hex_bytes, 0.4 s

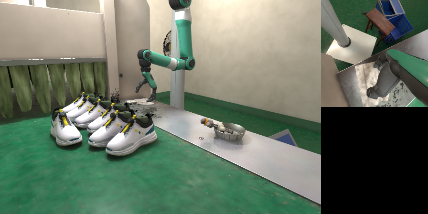R -114 308 1286, -52 83 20, 80 56 -24, 79, tips 21 8 153, 29 107 154, 6 108 154. Camera 353, 0 29 96, 100 0 0

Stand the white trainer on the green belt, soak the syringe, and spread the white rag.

6999696F47DA9F1AEC4CE80080080080080E806800800800
